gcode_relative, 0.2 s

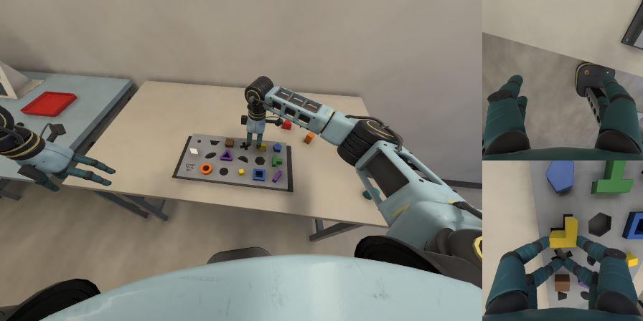R 541 -115 59, 0 0 -100, -97 25 0, 32, tips 18 -24 130, 19 25 131, -19 8 126, -19 -8 126. L 378 399 164, 0 0 -100, 0 -100 0, 112, tips 19 66 131, 19 -66 131, -19 -66 131, -19 66 131. Base. Camera 124 -8 562, 55 -7 -83, -13 -99 0

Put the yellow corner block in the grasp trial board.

T1 G91 G1 X0.0 Y0.0 Z0.0 A0.0 B0.0 C0.0 S17.5
